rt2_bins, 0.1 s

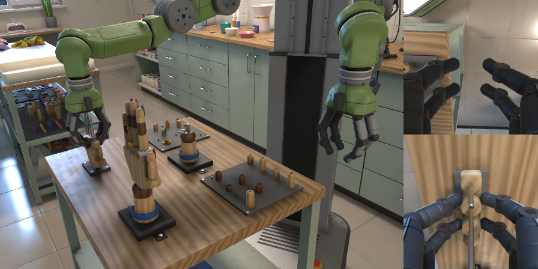R 581 -454 871, 0 0 -100, -86 51 0, 20, tips 18 -17 147, 18 19 146, -18 18 146, -18 -17 146. L 505 192 918, 0 -1 -100, 50 87 -1, 27, tips 19 22 147, 18 -22 147, -18 -22 147, -18 22 147. Base. Camera 1244 228 1269, -82 -41 -40, -43 90 -5

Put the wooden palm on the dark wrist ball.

0 128 128 129 128 128 128 247 128 128 128 128 128 128 128 128 128 128 128 128 128 128 128 128 128 128 199 128 128 128 128 128 128 128 128 128 128 128 128 128 128 128
